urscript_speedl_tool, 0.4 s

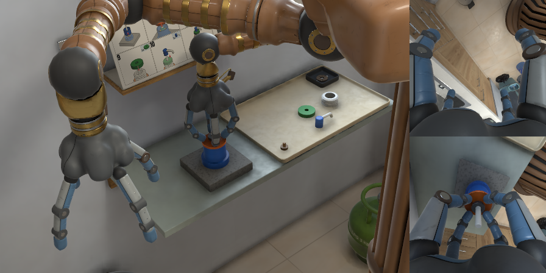R -56 980 1310, 0 100 0, 15 0 -99, 43, tips 0 -31 179, 31 0 179, 0 31 178, -31 0 178. L -234 707 747, 0 100 0, 68 0 73, 195, tips 0 110 179, 110 0 179, 0 -110 179, -110 0 179. Camera 1107, -5 60 80, 100 8 0

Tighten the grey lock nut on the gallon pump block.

speedl(in_tool([0.000, 0.000, 0.000, 0.00, 0.00, -0.42]), a=5) # right
rq_move(222) # right
set_thumb([0.000, 0.018, -0.002]) # right
set_index([-0.020, 0.000, -0.004]) # right
set_middle([0.000, -0.022, -0.002]) # right
set_ring([0.022, 0.001, -0.002]) # right
speedl(in_tool([0.000, 0.000, 0.000, 0.00, 0.00, 0.00]), a=5) # left
rq_move(0) # left
set_thumb([0.000, 0.000, 0.000]) # left
set_index([0.000, 0.000, 0.000]) # left
set_middle([0.000, 0.000, 0.000]) # left
set_ring([0.000, 0.000, 0.000]) # left
